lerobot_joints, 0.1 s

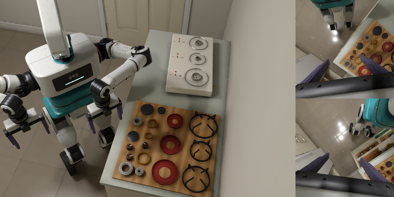R joints -6 130 30 117 -45 89 -141, 331 -292 282, 0 0 -100, 0 100 0, 128. L joints 117 13 -89 79 -65 102 -110, 441 21 280, 0 0 -100, 0 100 0, 128. Torso joints 355. Base. Camera 1160 -225 1452, -50 33 -80, 55 84 0
{"right_j1.pos": -5.7, "right_j2.pos": 130.2, "right_j3.pos": 30.2, "right_j4.pos": 116.7, "right_j5.pos": -45.0, "right_j6.pos": 88.6, "right_j7.pos": -140.7, "right_grip.pos": 100, "left_j1.pos": 117.3, "left_j2.pos": 12.6, "left_j3.pos": -88.6, "left_j4.pos": 79.5, "left_j5.pos": -64.7, "left_j6.pos": 101.7, "left_j7.pos": -110.1, "left_grip.pos": 100, "t1.pos": 355.0, "forward.pos": 0.0, "left.pos": 0.0, "turn_left.pos": 0.0}

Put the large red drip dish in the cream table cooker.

{"right_j1.pos": -5.4, "right_j2.pos": 130.1, "right_j3.pos": 30.2, "right_j4.pos": 116.9, "right_j5.pos": -45.0, "right_j6.pos": 88.7, "right_j7.pos": -140.6, "right_grip.pos": 100, "left_j1.pos": 117.4, "left_j2.pos": 12.8, "left_j3.pos": -88.4, "left_j4.pos": 79.9, "left_j5.pos": -64.7, "left_j6.pos": 101.6, "left_j7.pos": -109.8, "left_grip.pos": 100, "t1.pos": 355.0, "forward.pos": 26.0, "left.pos": -0.7, "turn_left.pos": -2.5}
